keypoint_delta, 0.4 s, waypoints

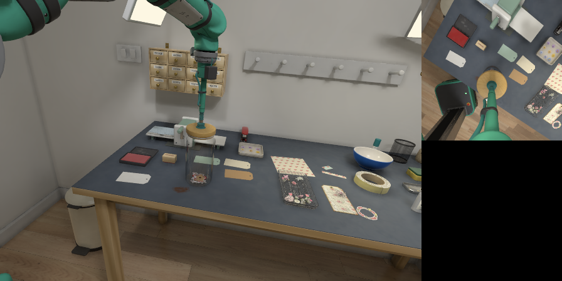R -13 261 689, 0 100 0, 81 0 58, 0. Camera 468, 3 41 91, 100 -8 0

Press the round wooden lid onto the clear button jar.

R501506500
